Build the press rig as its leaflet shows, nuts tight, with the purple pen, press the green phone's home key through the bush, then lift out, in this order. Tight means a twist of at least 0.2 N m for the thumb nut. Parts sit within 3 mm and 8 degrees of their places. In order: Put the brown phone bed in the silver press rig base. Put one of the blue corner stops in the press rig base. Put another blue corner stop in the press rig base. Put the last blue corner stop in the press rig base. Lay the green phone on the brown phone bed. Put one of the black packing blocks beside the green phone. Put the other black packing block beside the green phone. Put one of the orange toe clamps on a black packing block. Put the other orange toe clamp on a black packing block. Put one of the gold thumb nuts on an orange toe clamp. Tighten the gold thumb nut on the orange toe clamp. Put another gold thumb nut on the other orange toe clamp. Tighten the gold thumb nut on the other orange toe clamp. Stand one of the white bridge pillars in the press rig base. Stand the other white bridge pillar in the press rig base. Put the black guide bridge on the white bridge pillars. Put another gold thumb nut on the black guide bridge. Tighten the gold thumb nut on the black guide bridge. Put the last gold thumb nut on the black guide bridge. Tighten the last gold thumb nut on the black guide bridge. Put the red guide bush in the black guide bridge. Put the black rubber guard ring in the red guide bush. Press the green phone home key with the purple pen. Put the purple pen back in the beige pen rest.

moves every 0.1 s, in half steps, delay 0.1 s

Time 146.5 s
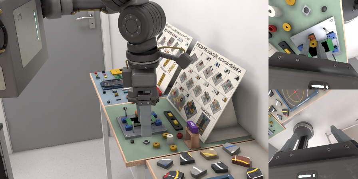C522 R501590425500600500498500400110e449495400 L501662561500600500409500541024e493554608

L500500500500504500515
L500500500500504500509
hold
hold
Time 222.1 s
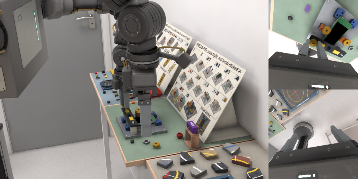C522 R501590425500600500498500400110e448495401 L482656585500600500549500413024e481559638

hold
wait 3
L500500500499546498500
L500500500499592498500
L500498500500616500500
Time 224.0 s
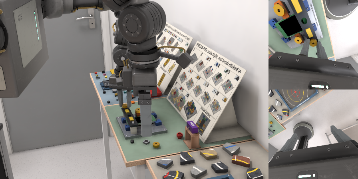C522 R501590425500600500498500400110e448495400 L482656585500600500411500546024e482555637

L499498496498610501500
L498498497498572501500
hold
L498498497
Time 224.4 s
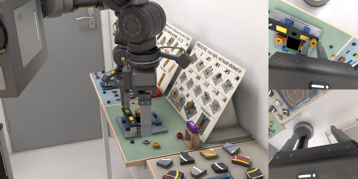C522 R501590425500600500498500400110e449495400 L482656585500600500462500592024e482554636

L498498497500500500500
hold
hold
L499498498
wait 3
L499500498500500500515
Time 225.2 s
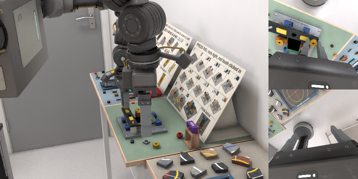C522 R501590425500600500498500400110e448495400 L482656585500600500464500593024e482554636

L499500498500500500509
hold
hold
L498500501500482500500
L498500501500440500500
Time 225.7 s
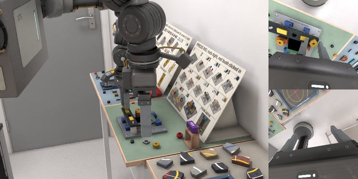C522 R501590425500600500498500400110e449495400 L482656585501600500464500593033e483554636

L497498500500402500500
L499500498500386500500
L500500500498384501500e497504502
L500500500498382501500
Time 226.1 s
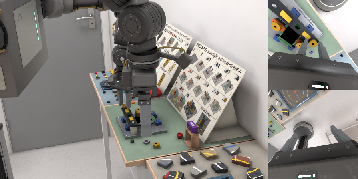C522 R501590425500600500498500400110e449495400 L482656585500600500414500550033e482556637

L500498500500384500500
L500500500500384500500
L500500500500382500500
L500500500500384500500e500502500
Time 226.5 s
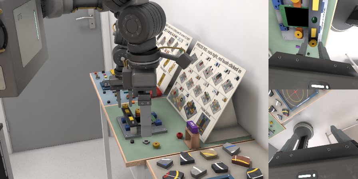C522 R501590425500600500498500400110e449495400 L482656585500600500404500471033e481557638

L500500500500382500500
L500500500500382500500
L500500500500382500500
L501500502500382500500
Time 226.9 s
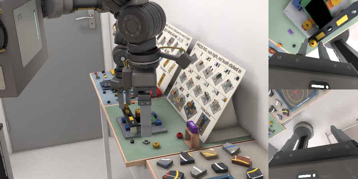C522 R501590425500600500498500400110e449495400 L482656585500600500446500416033e481558638

L500500500500382500500e500502503
L498500501500384500500
L497500500500382500500
L498500501500382500500
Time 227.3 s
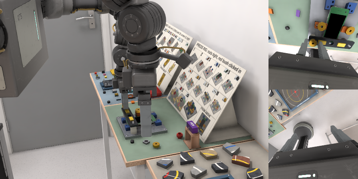C522 R501590425500600500498500400110e449495400 L482656585500600500525500403033e481559639

L500500500500384500500e500504500
L500500500500382500500
L499500498500382500500
L497500500498384501500
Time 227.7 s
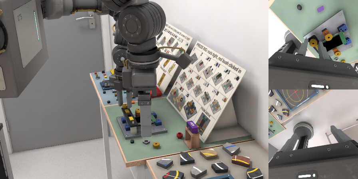C522 R501590425500600500498500400110e448495400 L482656585501600500588499453033e480561639

L500500500498382501500e497504502
L500500500500382500500
L500500500500382500500
L497500500500382500500
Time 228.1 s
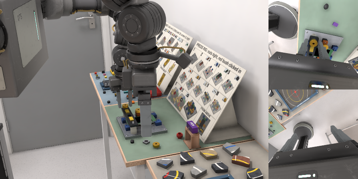C522 R501590425500600500498500400110e449495400 L482656585501600500595500533033e480562640

L498498501500382500500e500500500
L498498501500382500500
L500500500498402501500
L499500498498442501500
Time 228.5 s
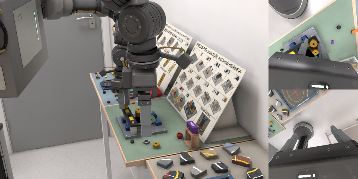C522 R501590425500600500498500400110e449495400 L482656585500600500531500595033e479564640

L500500500500480500500
hold
L500500500500500500466
hold
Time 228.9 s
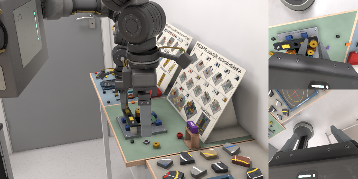C522 R501590425500600500498500400110e449495400 L482656585500600500515500599033e479564640

hold
hold
hold
hold
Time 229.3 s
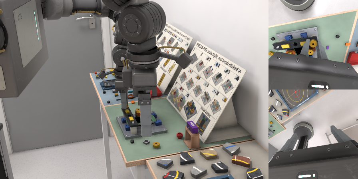C522 R501590425500600500498500400110e449495400 L482656585500600500515500599024e479564640

L499500498500518500500
L499500498500560500500
L499500498500598500500
L499500496500614500500e505490496
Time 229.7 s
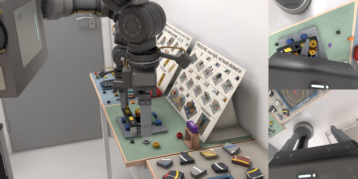C522 R501590425500600500498500400110e449495400 L482656585500600500549500587024e479564640

L499500496500618500500
L499500496500618500500
L499500496500620500500
L498500494500620500500e505490496
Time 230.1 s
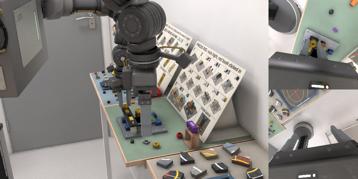C522 R501590425500600500498500400110e449495400 L482656585500600500594499534024e479562640

L496500495498618501500
L496500495498618501500
L496500495498622501500
L495500494500620500500
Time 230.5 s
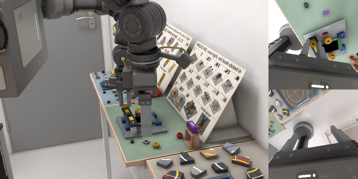C522 R501590425500600500498500400110e449495400 L482656585501600500589499454024e480561640

L494500495500618500500e505490494
L494500495501618502500
L494500495500620503500
L493500497500620503500
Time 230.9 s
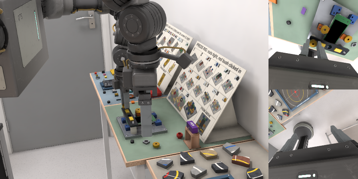C522 R501590425500600500498500400110e449495400 L483656585501600500527500404024e481559639

L493500497500620503500e503496493
L493502497501620502500
L493502497501618502500e505492494
L493500497500618500500
